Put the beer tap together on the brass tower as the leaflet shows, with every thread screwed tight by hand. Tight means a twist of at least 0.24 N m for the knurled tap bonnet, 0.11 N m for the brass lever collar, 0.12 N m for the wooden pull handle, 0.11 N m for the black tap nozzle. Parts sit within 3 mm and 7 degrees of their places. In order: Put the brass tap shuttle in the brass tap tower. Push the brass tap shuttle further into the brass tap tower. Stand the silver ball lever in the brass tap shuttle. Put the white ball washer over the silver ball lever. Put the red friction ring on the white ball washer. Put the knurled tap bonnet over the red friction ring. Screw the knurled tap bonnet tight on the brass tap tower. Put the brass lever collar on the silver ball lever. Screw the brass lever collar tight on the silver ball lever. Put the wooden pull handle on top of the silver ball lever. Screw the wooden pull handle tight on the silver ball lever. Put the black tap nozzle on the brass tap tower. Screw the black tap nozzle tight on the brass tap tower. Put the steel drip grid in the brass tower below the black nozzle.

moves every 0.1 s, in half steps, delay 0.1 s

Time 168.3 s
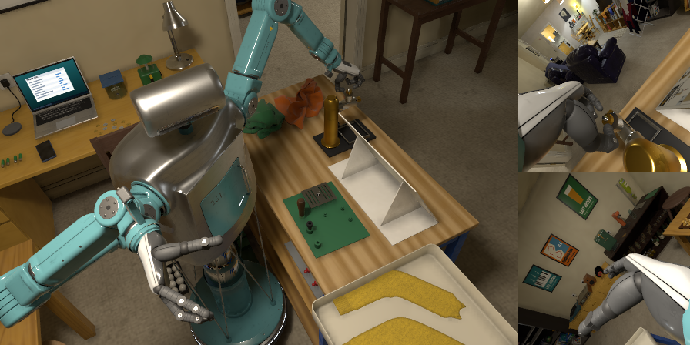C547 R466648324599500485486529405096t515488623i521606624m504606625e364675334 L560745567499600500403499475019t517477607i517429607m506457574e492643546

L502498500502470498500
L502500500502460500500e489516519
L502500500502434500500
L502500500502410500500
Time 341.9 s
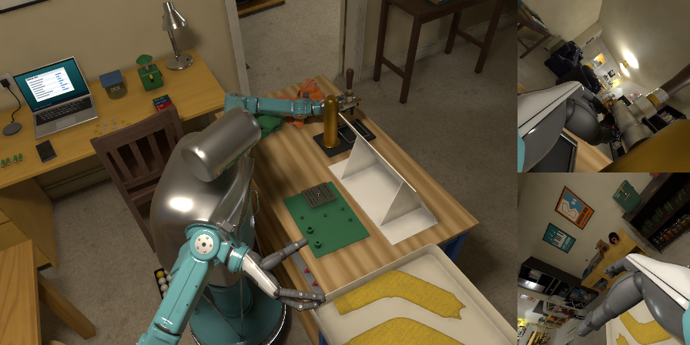C547 R507688347598500520520529406096t515488623i521606624m504606625e419723317 L565768571567485427426500432020t515478624i516429625m506457574e447760579

Le495528488
L502500500500508500500i500499500e506510496
L504500502500522500500t500495499i500504499m500500499
L504500502500530500500t500499500i499500500m500500501
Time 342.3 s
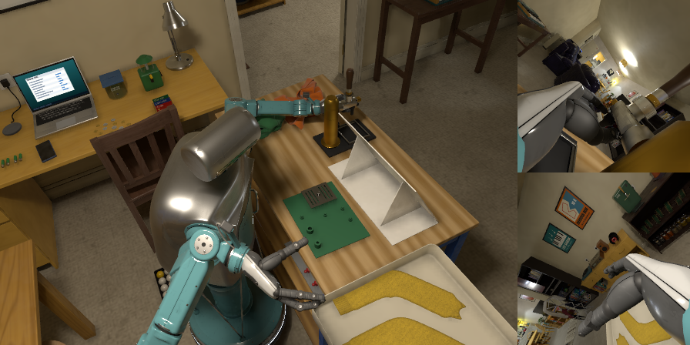C547 R507688347598500520519529406096t515488623i521606624m504606625e419723317 L565768571564484425424500435020t515478624i516428625m506457574e446765577

L504498502500526500500t500497500i500503500m499500500
L504498502500520500500t501490498i501509498m500500498
L504498502500518500500t501482496i502518496m500500497
L504500502500518500500t500501501i500499501m500500501
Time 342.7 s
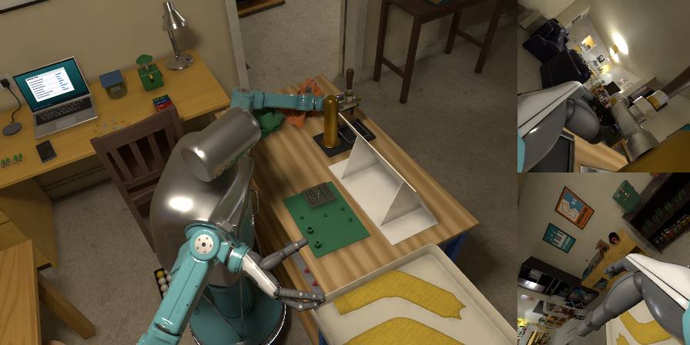C547 R507688347598500520520529406096t515488623i521606624m504606625e419723317 L565768571549485414413500450011t516472623i516435624m506457573e454756581

L504498502500518500500t499506501
L504500502500518502500t499507501i498490502
L504500500500516500500i499496501
L504498500500516500500t500501500i499499500
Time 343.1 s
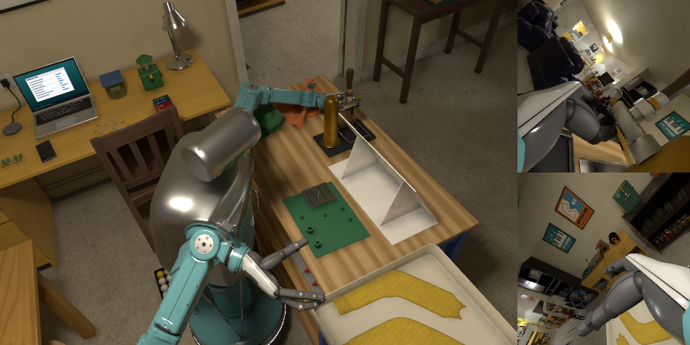C547 R507688347598500520520529406096t515488623i521606624m504606625e419723317 L565768571537485408407500462017t515476624i515431626m506457574e462752582

L504498500500518500500e542490497
L504498502500518500500
L504498502500518500500
L502498502500516500500e533518490
